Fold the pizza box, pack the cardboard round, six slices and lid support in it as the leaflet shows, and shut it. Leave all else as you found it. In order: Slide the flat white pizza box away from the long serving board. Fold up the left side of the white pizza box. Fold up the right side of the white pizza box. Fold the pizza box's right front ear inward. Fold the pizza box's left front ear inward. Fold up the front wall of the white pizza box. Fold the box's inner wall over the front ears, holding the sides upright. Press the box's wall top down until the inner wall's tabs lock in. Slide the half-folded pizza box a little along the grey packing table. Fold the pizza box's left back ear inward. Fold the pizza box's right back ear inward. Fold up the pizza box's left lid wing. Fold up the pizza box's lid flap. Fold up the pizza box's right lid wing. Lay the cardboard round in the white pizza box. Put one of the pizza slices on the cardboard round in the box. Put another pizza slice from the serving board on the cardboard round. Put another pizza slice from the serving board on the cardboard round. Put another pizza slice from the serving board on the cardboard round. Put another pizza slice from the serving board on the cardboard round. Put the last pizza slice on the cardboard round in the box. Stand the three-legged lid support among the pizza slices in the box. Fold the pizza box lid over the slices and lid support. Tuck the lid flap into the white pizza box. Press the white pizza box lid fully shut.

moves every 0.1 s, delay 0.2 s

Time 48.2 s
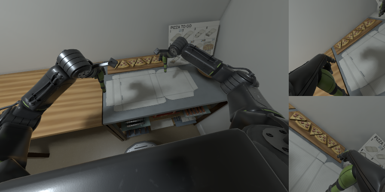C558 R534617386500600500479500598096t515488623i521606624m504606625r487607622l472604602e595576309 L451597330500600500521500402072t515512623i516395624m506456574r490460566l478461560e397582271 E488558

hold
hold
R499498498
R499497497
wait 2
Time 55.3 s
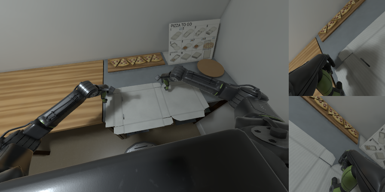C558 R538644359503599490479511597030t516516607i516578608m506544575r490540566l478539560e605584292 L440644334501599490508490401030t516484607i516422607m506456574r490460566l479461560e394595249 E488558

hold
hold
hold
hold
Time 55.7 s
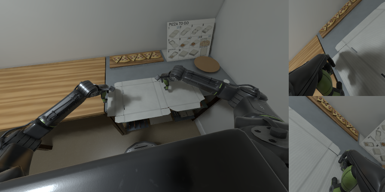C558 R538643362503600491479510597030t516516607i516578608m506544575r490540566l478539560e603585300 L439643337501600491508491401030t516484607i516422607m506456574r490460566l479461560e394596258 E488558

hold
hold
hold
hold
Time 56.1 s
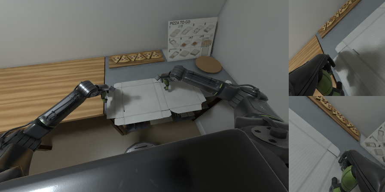C558 R538644360503599490479510597030t516516607i516578608m506544575r490540566l478539560e605585296 L440643335501600490508490401030t516484607i516422607m506456574r490460566l479461560e394595254 E488558

hold
hold
E498499
E495495
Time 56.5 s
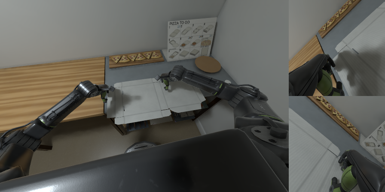C558 R538644361503599490479511597030t516516607i516578608m506544575r490540566l478539560e604585296 L440644335501599490508490401030t516484607i516422607m506456574r490460566l479461560e394595254 E488558

E494494
hold
hold
hold
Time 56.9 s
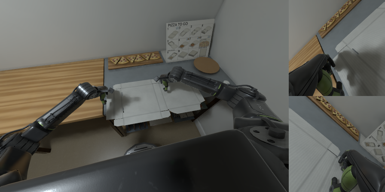C557 R536644361503599490477510597030t516516607i516578608m506544575r490540566l478539560e603585298 L438644334501600490509490401030t516484607i516422607m506456574r490460566l479461560e394596252 E487557

hold
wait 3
R494496484503494502500 L512497514498506500500
R488493468506487504500 L525496530497511501500
R488493464507485505500 L532495536496513501500
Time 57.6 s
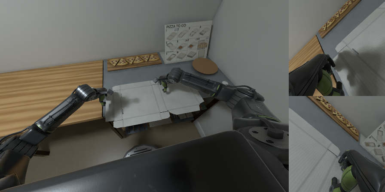C557 R535644360503600491475510596030t516516607i516578608m506544575r490540566l478539560e604585297 L438644334501599489509489401030t516484607i516422607m506456574r490460566l479461560e396596255 E487556

R488494465507485506500 L533495535496513501500
R488493465506484506500 L532495535496513500500
R488493464506484505500 L531495535497513500500
R487492464506485505500 L530495535497513500500
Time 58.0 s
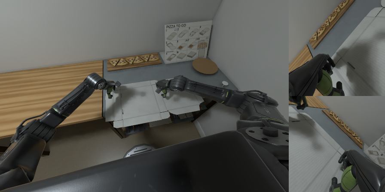C557 R528641345496600501454497589030t516516607i516578608m506544575r490540566l478539560e612583289 L451642350497598483489483402030t516484607i516422607m506456574r490460566l479461560e409593273 E487556

R487492465506485506500 L529495534497512501500
R489493468506486505500 L526497531497511501500
R490494471506487504500 L524499528498510500500
R489495470505487505500 L518506521499508500500e544477520
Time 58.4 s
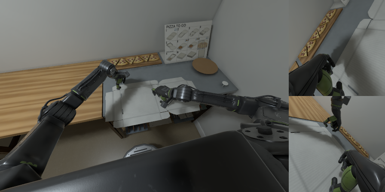C557 R523638330486599509435484575030t516516607i516578608m506544575r490540566l478539560e618581283 L464641366492597478471476407030t516484607i516422607m506456574r490460566l479461560e429585288 E487556

R488494467506486505500 L508517511500504500500e533484512
R487497466507486505500 L500517504501501500500e521493505
R487504467506485505500 L498508500e509498502
R489517474505488504500
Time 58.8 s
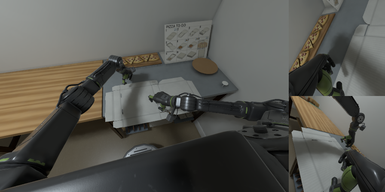C557 R518636317477596515423473558030t516516607i516578608m506544575r490540566l478539560e620580278 L470646374490596475462473411030t516484607i516422607m506456574r490460566l479461560e443578294 E487556

R494531486503494503500
R497532495 L499502498
R499522498 L499506498
R500512499 L500507497
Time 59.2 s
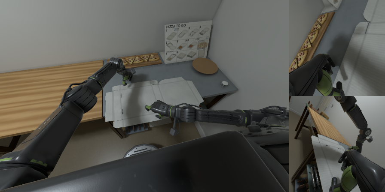C557 R514646309470594517417466544030t516516607i516578608m506544575r490540566l478539560e619587274 L470647374490597476462474411030t516484607i516422607m506456574r490460566l479461560e444578294 E487556

R499508499 L500504497
R499506499 L499502497
R500502499t500499500 L499500497
L500500494
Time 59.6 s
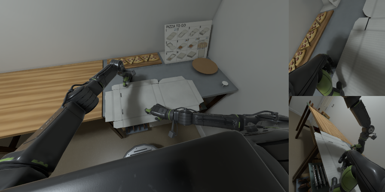C557 R514651308470594516417465545030t516516607i516578608m506544575r490540566l478539560e618589273 L470650374490597476462474411030t516484607i516422607m506456574r490460566l479461560e445579294 E487556

L501500488e481506497
L502500485
L501499486
R500496498t500498500 L501499490
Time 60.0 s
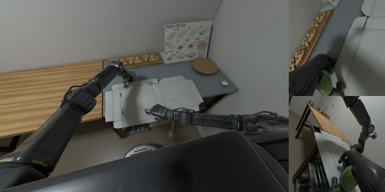C557 R514652309470594516417466545029t516517607i516578608m506544575r490540566l478539560e618589273 L471650371490597476462474411030t516484607i516422607m506456574r490460566l479461560e438581292 E487556

R500489498 L501499494
R498477502500499499500
R495463506499498497500t500501500
R491465513498496493500
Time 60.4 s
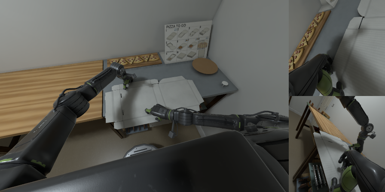C557 R514648308470594516417466545031t516515607i516578608m506544575r490540566l478539560e619586274 L472651368490597476462474411031t516484607i516421607m506456574r490460566l479461560e434583291 E487556

R487480522496492489500
R484492527495490488500e476490544 Li500501500
R483497529495490487500e471493542
R482498529495490486500 Li500501501
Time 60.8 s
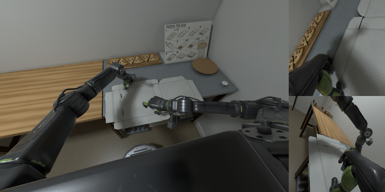C557 R510637318483598509409481537030t516516607i516578608m506544575r490540566l478539560e613579291 L472651368490597476462474411030t516484607i516421607m506456574r490460566l479461560e435583291 E487556

R482498529496490486500
R483501528496490487500
R483505529495490487500
R486514523496492489500 Li500500499
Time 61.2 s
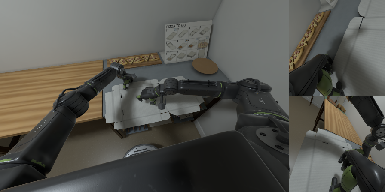C557 R504638329500600502403500524030t516516607i516578608m506544575r490540566l478539560e598576307 L472650367490597476462474411030t516484607i516422608m506456574r490460566l479461560e434583290 E487556

R491527511498496494500
R497532503500498498500
R500526499 L500498498
R501517499 Li500499500
